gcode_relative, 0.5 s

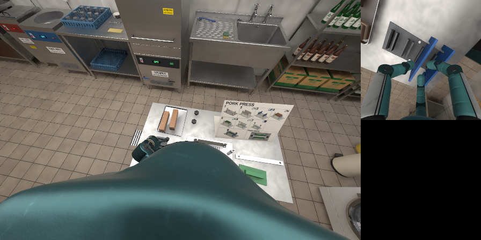R 264 203 99, 0 0 -100, -100 0 0, 32, tips 0 -24 152, 21 12 152, -21 12 152. Base. Camera 94 11 866, 47 8 -88, 17 -99 0

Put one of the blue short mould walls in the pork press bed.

G91 G1 X-0.5 Y-1.9 Z-28.7 A0.0 B0.0 C0.0 S31.6
